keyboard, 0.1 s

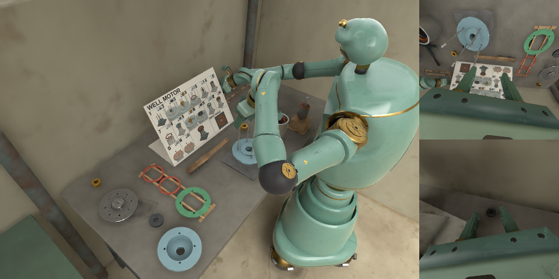R 2 891 1286, -83 55 14, 17 0 99, 46. L 116 649 747, -21 94 27, -78 0 -63, 55. Base. Camera 952, -1 70 71, 100 1 0

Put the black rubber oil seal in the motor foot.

R> a2 f2
